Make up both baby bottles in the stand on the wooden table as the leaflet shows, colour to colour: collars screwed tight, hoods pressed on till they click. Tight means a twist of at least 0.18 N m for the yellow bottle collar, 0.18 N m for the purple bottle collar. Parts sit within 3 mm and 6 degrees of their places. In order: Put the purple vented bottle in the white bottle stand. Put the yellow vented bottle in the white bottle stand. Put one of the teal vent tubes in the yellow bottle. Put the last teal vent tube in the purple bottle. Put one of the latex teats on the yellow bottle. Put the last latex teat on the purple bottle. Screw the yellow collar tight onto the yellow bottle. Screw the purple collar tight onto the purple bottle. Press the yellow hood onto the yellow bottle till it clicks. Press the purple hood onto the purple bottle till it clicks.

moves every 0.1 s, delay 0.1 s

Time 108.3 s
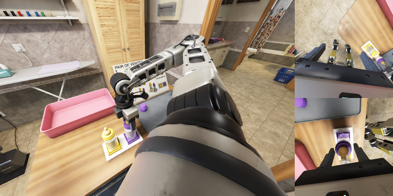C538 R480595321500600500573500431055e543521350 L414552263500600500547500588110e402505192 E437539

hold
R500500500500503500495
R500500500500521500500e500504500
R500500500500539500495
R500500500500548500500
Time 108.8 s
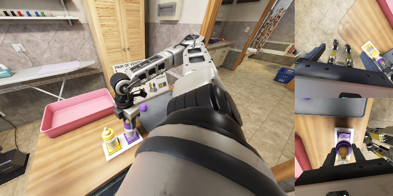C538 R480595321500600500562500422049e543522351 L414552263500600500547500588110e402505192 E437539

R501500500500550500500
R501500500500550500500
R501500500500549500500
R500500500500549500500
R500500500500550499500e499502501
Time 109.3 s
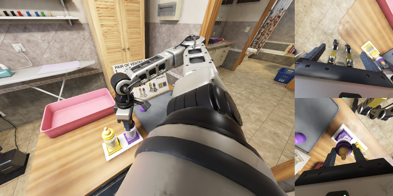C538 R480595322499600500476500403049e543522350 L414552263500600500547500588110e402505192 E437539

R500501500499550499500
R500501500500550500500
R500500499500549500500
R500500499500548500500
R500501500500543500500
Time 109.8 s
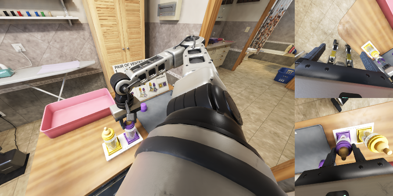C538 R480595322500600500409500459049e543522351 L414552263500600500547500588110e402505192 E437539

R500501500500537500500
R500501500500534500500
R500501500500533500500
R500500500500522500500
R500500500500509500495
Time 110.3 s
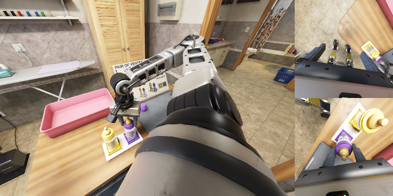C538 R480595321500600500402500520050e543521351 L414552263500600500547500588110e402505192 E437539

hold
hold
R500500500500501500505
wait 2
R500500500500514500500e500504500
R500500500500527500500
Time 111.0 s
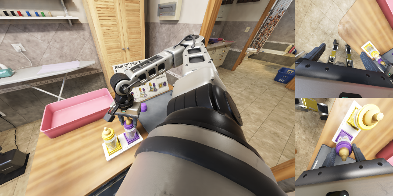C538 R480595321500600500405500530050e543522351 L414552263500600500547500588110e402505192 E437539

R500500501500533500500
R500500500500530500505
R500500500500520500500
R500500500500509500500
R500500500500503500505
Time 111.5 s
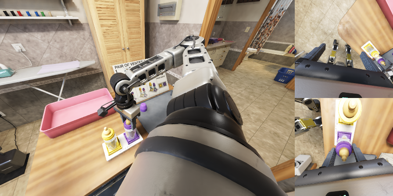C538 R480595321500600500424500564050e543522351 L414552263500600500547500588110e402505192 E437539

hold
hold
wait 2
R500500501500501500521
hold
R500500500
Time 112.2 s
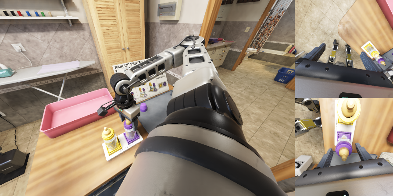C538 R480595322500600500424500565071e543522351 L414552263500600500547500588110e402505192 E437539

hold
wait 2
R500488499
R500475499
R500464500500499500500
R501461502500496500500
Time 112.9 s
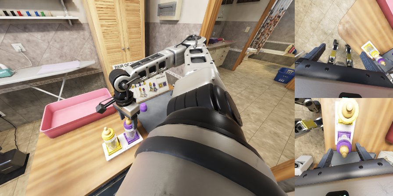C538 R480588321500600500424500565071e545521350 L414552263500600500547500588110e402505192 E437539

R505467507500492500500
R512477513500487499500
R523494522500479499500
R532508530500472500504e538562483
R538517533500466500500e540566473
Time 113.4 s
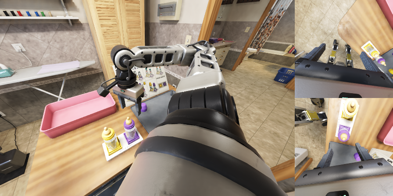C538 R487577328500600500410500544071e558538345 L414552263500600500547500588110e402505192 E437539

R541518533500463499500e539549467
R542518531501460499500e537531464
R543517530501459499504e536517464
R542517529501458499504e530512466
R542516529501457499500
